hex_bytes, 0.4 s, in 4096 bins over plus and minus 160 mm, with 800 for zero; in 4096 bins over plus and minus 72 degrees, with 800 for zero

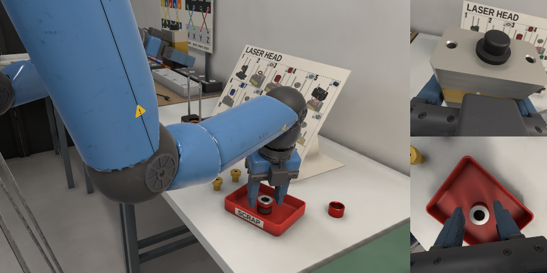R 128 416 622, -4 97 22, 99 1 14, 48. L -64 195 981, 80 40 45, 49 0 -87, 84. Base. Camera 453, 0 40 91, 100 0 0

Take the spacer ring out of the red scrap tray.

8058027DA7FF6C08047D380080080080080080033C800800800
